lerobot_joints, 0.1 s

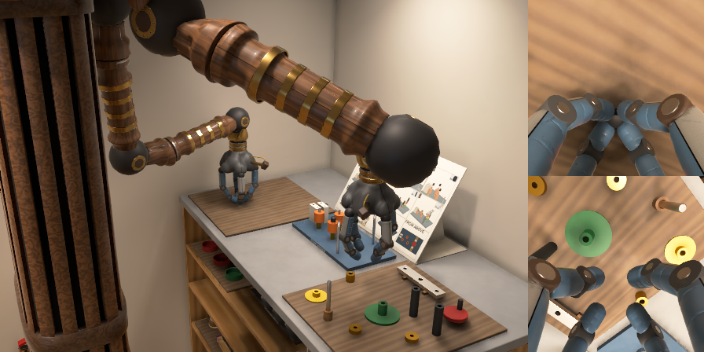R joints 59 69 -114 115 60 -79 -27, 540 -235 161, 0 0 -100, 0 100 0, 40, tips 0 -30 179, 30 0 179, 0 30 179, -30 0 179. L joints 87 12 -69 95 11 -99 58, 523 472 27, 0 0 -100, -26 -96 0, 12, tips 0 15 178, 16 0 178, 0 -16 178, -15 0 178. Torso joints 604. Base. Camera -222 -1219 826, 41 83 -36, 89 -45 -1
{"right_j1.pos": 59.2, "right_j2.pos": 69.2, "right_j3.pos": -114.1, "right_j4.pos": 114.8, "right_j5.pos": 60.4, "right_j6.pos": -78.6, "right_j7.pos": -26.9, "right_grip.pos": 20, "right_thumb_x.pos": 0.0, "right_thumb_y.pos": -29.7, "right_thumb_z.pos": 179.1, "right_index_x.pos": 29.7, "right_index_y.pos": -0.1, "right_index_z.pos": 179.0, "right_middle_x.pos": 0.0, "right_middle_y.pos": 29.7, "right_middle_z.pos": 179.0, "right_ring_x.pos": -29.7, "right_ring_y.pos": -0.1, "right_ring_z.pos": 179.0, "left_j1.pos": 87.1, "left_j2.pos": 11.8, "left_j3.pos": -69.0, "left_j4.pos": 94.9, "left_j5.pos": 11.1, "left_j6.pos": -98.6, "left_j7.pos": 58.0, "left_grip.pos": 6, "left_thumb_x.pos": 0.0, "left_thumb_y.pos": 15.4, "left_thumb_z.pos": 178.0, "left_index_x.pos": 15.8, "left_index_y.pos": -0.1, "left_index_z.pos": 178.2, "left_middle_x.pos": 0.0, "left_middle_y.pos": -16.1, "left_middle_z.pos": 178.0, "left_ring_x.pos": -15.3, "left_ring_y.pos": 0.2, "left_ring_z.pos": 178.0, "t1.pos": 603.9, "forward.pos": 0.0, "left.pos": 0.0, "turn_left.pos": 0.0}

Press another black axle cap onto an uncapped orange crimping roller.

{"right_j1.pos": 59.2, "right_j2.pos": 69.2, "right_j3.pos": -114.1, "right_j4.pos": 114.8, "right_j5.pos": 60.4, "right_j6.pos": -78.6, "right_j7.pos": -26.9, "right_grip.pos": 20, "right_thumb_x.pos": 0.0, "right_thumb_y.pos": -29.5, "right_thumb_z.pos": 179.0, "right_index_x.pos": 29.3, "right_index_y.pos": -0.1, "right_index_z.pos": 179.2, "right_middle_x.pos": 0.0, "right_middle_y.pos": 29.4, "right_middle_z.pos": 179.2, "right_ring_x.pos": -29.4, "right_ring_y.pos": -0.1, "right_ring_z.pos": 179.2, "left_j1.pos": 87.1, "left_j2.pos": 11.8, "left_j3.pos": -69.0, "left_j4.pos": 94.9, "left_j5.pos": 11.1, "left_j6.pos": -98.6, "left_j7.pos": 57.9, "left_grip.pos": 0, "left_thumb_x.pos": 0.0, "left_thumb_y.pos": -5.3, "left_thumb_z.pos": 164.6, "left_index_x.pos": -15.2, "left_index_y.pos": -0.1, "left_index_z.pos": 156.9, "left_middle_x.pos": 0.0, "left_middle_y.pos": 14.0, "left_middle_z.pos": 157.2, "left_ring_x.pos": 14.8, "left_ring_y.pos": 0.2, "left_ring_z.pos": 156.7, "t1.pos": 604.0, "forward.pos": 0.1, "left.pos": -0.1, "turn_left.pos": 0.0}
